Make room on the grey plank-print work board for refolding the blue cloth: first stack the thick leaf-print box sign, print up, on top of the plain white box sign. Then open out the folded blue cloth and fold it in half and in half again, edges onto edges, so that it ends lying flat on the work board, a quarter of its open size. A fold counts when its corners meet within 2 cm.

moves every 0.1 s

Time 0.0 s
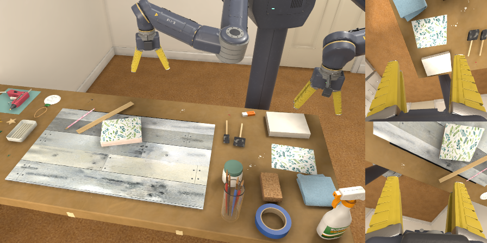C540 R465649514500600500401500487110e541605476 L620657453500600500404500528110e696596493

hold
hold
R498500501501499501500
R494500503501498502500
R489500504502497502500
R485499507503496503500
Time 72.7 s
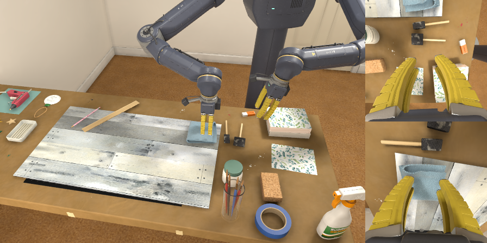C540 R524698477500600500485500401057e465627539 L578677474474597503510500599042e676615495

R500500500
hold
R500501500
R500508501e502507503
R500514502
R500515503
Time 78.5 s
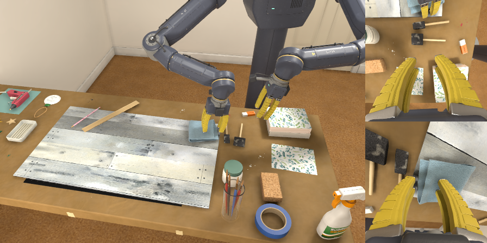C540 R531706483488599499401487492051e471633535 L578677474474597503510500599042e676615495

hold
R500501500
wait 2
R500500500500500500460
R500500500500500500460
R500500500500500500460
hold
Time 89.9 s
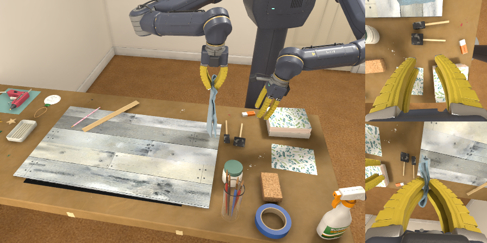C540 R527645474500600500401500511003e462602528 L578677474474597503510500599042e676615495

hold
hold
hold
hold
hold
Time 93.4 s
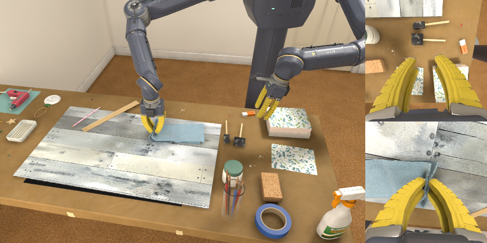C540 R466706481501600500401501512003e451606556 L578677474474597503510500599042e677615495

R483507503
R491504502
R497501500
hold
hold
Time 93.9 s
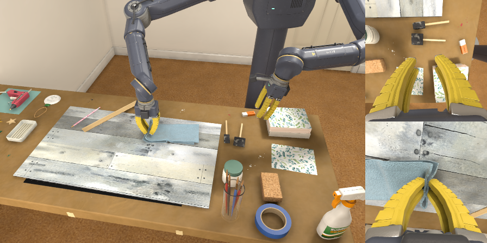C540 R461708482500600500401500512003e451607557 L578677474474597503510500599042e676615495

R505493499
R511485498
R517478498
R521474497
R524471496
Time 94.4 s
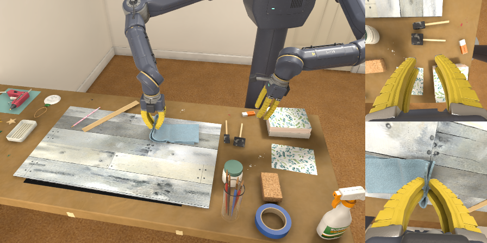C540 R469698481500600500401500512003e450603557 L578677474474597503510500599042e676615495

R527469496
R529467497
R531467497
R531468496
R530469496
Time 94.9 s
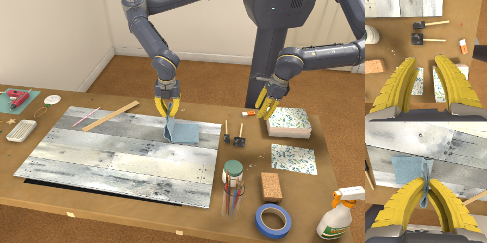C540 R485680479500600499401500512003e450599555 L578677474474597503510500599042e676615495

R529469496
R527471496
R525473497
R523474497
R521475497
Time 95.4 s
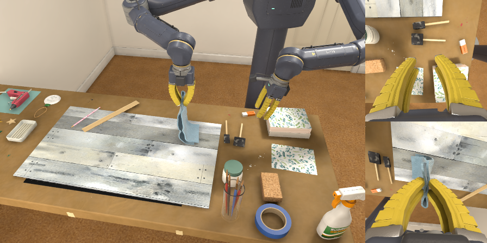C540 R499665477500600500401500512003e452600550 L578677474474597503510500599042e676615495

R519478497
R515481498
R511484499
R508488499
R506491499
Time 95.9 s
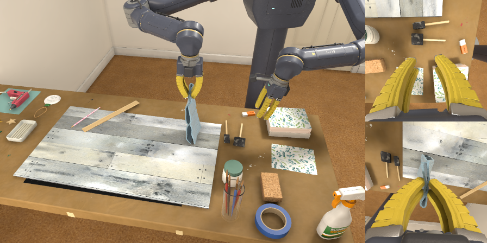C540 R506656477500600500401500512003e453601545 L578677474474597503510500599042e676615495

R503495500
R501498500
hold
hold
hold
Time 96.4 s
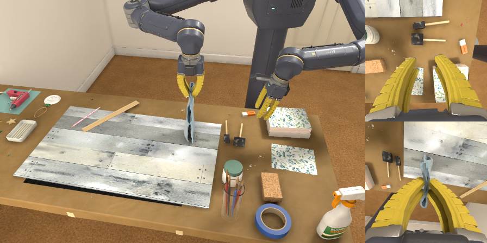C540 R507655476500600500401500512003e454601544 L578677474474597503510500599042e676615495

hold
hold
hold
hold
hold
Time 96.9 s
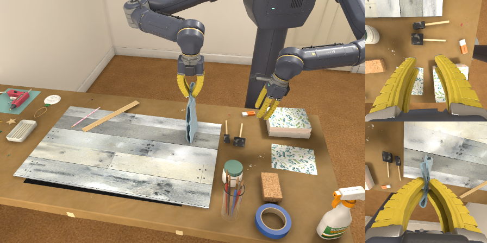C540 R507655476500600500401500512003e454601544 L578677474474597503510500599042e676615495

hold
hold
hold
hold
hold
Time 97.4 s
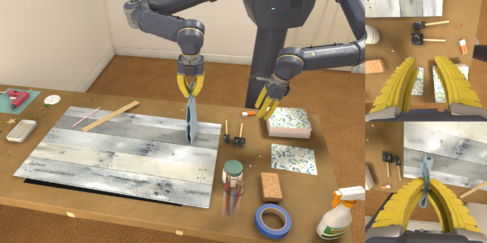C540 R507655476500600500401500512003e454601544 L578677474474597503510500599042e676615495

hold
hold
hold
hold
hold
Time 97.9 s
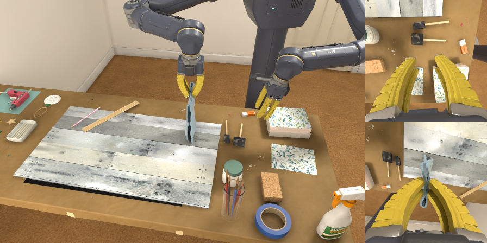C540 R507655476500600500401500512003e454601544 L578677474474597503510500599042e676615495

hold
hold
hold
hold
hold
hold
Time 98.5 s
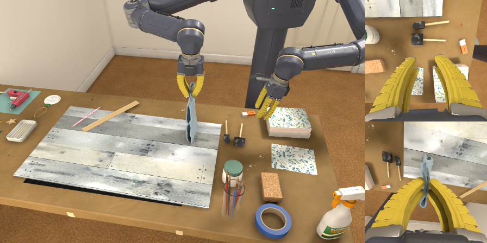C540 R507655476500600500401500512003e454601544 L578677474474597503510500599042e676615495

hold
hold
hold
hold
hold
hold
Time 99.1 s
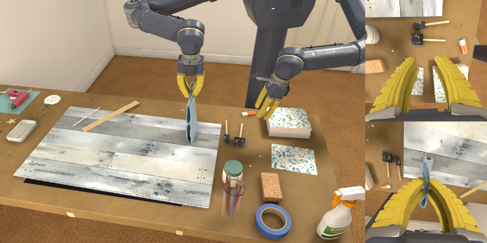C540 R507655476500600500401500512003e454601544 L578677474474597503510500599042e676615495

R492504501
R485508502
R481513503
R480517503
R479520503
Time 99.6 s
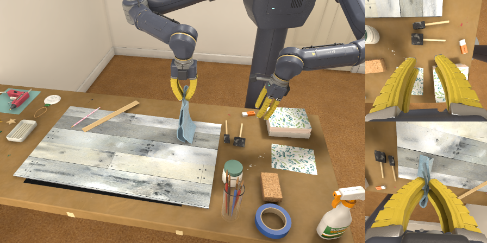C540 R499660477500600500401500512003e452598549 L578677474474597503510500599042e677615495

R480521502
R481522502
R480521503
R479521503
R479520502
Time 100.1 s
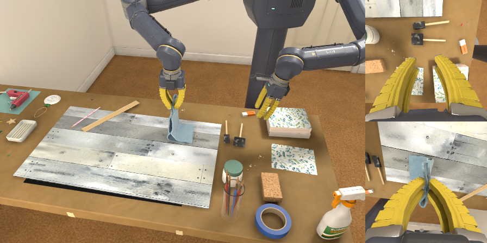C540 R488672479500600500401500512003e450596554 L578677474474597503510500599042e677615495

R479520502
R480520503
R484516502
R488512502
R494506501
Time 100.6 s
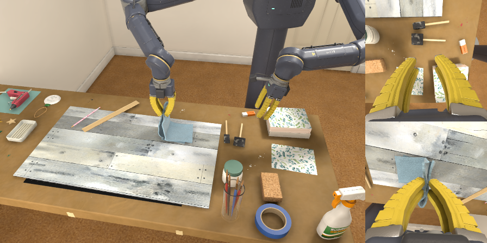C540 R479681480500600500401500512003e449595556 L578677474474597503510500599042e677615495

hold
hold
hold
hold
hold
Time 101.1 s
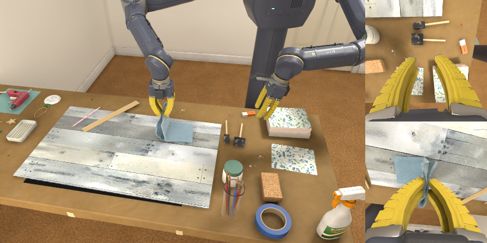C540 R478682480500600500401500512003e449595556 L578677474474597503510500599042e676615495

hold
hold
R500492500
R499484500
R498478500
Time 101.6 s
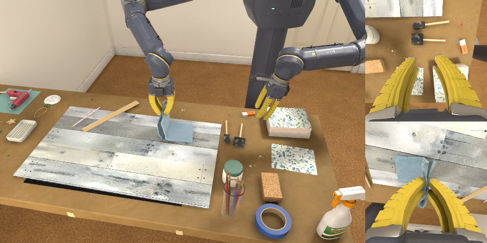C540 R478678480500600500401500512003e449593557 L578677474474597503510500599042e676615495

R498475500
R496475500
R492477501
R487483502
R483486502
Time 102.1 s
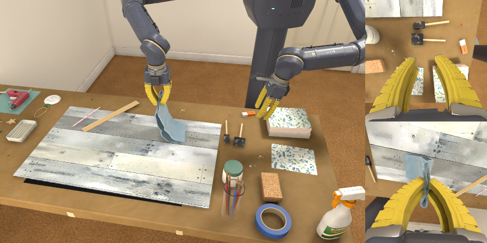C540 R475666480500600500401500512003e447586559 L578677474474597503510500599042e676615495

R481491502
R481494502
R484496502
R487496502
R492498501
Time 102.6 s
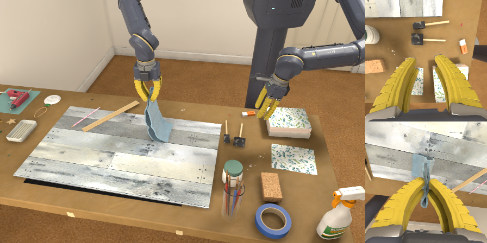C540 R466663481500600500401500512003e447580562 L578677474474597503510500599042e677615495

hold
hold
hold
hold
hold
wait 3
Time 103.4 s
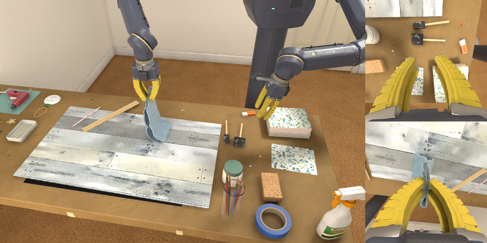C540 R465663481500600500401500512003e447579562 L578677474474597503510500599042e676615495

R501499500500500503500
R501499500501500506500
R502498500502500510500
R502497500502500514500
R502496500502500517500
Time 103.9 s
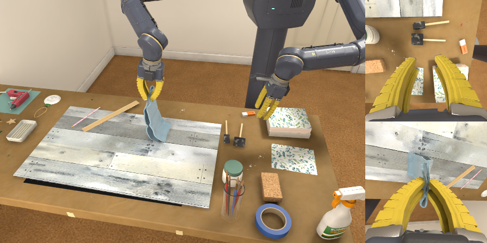C540 R466662482483598502402483511003e447584560 L578677474474597503510500599042e676615495

R502497499502500518500
R502497499502501519500
R502496500503501519500
R502496500503500519500
R502496499503500519500
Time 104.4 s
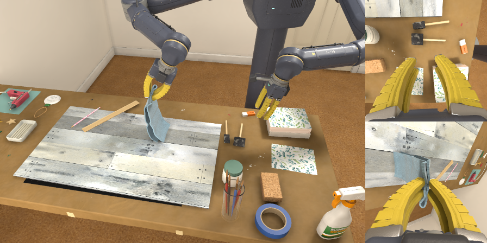C540 R467659481451587506414450510003e451597552 L578677474474597503510500599042e676615495

R503496500503500519500
R502496500503500519500
R501496499502500515500
R501497499501500511500
R501498500501500508500
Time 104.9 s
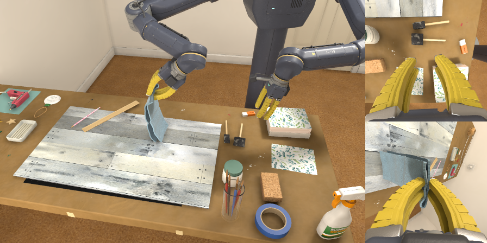C540 R468658481429570508430429508003e455603542 L578677474474597503510500599042e676615495

R501498500501500507500
R501499500501500507500
R502498500501500508500
R501498500501501508500
R501498500501501508500
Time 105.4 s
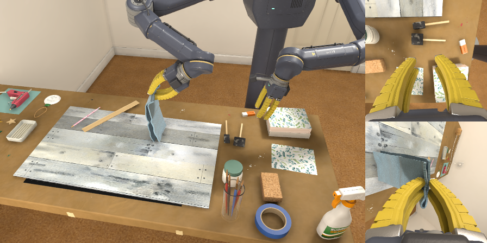C540 R469657481420559509441419507003e458595534 L578677474474597503510500599042e676615495

R501498500501500508500
R501498500502500509500
R501497501502500511500
R501497500501501510500
R501498500501501507500
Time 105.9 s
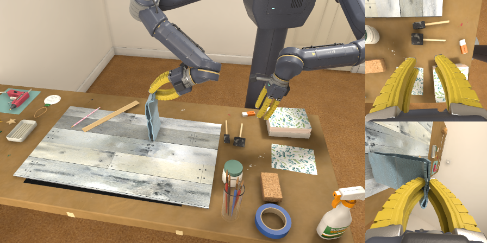C540 R469655481411544510456410506003e464584521 L578677474474597503510500599042e676615495

R500499501501500504500
hold
hold
hold
hold
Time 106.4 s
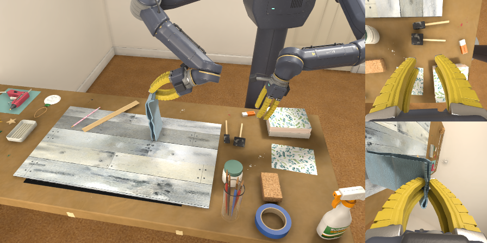C540 R469655481410542510458409505003e466583519 L578677474474597503510500599042e676615495

hold
hold
hold
hold
hold
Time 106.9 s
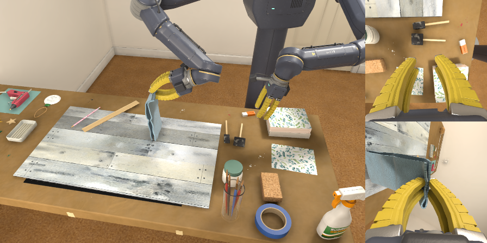C540 R469655481410542510458409505003e466583519 L578677474474597503510500599042e676615495

hold
hold
hold
hold
hold
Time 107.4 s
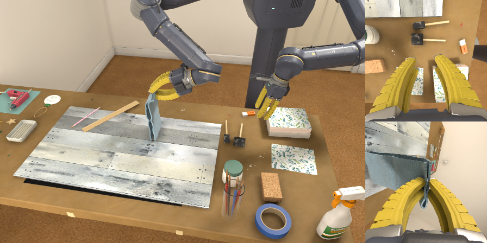C540 R469655481410542510458409505003e466583519 L578677474474597503510500599042e676615495

hold
hold
hold
hold
hold
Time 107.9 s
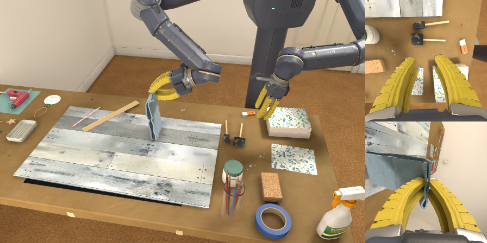C540 R469655481410542510458409505003e466583519 L578677474474597503510500599042e676615495

hold
hold
hold
hold
hold
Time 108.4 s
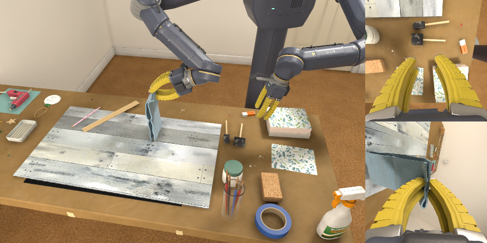C540 R469655481410542510458409505003e466583519 L578677474474597503510500599042e676615495

R500500502501498498500e497498504
R501500504501496495500e492499512
R502499508502493492500e484504524
R502499511503491489500e479508534
R502499513504489487500
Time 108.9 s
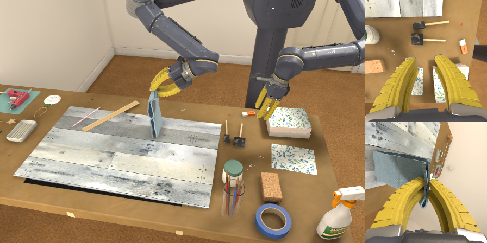C540 R470655485416554502446416496003e460584528 L578677474474597503510500599042e677615495

R503499514504488486500
R503498515504488486500
R503498515504488486500
R503498514504487486500
R504498515504487485500
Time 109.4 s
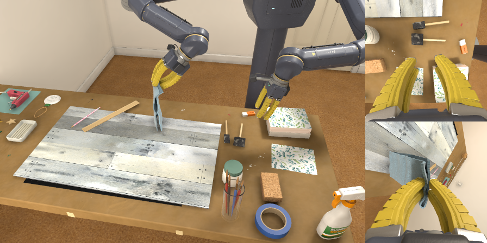C540 R472654493434574490429434476003e450585551 L578677474474597503510500599042e677615495

R504498516505487485500
R504499516505487486500
R504499517505488486500
R505499519506488486500
R506500520506487486500
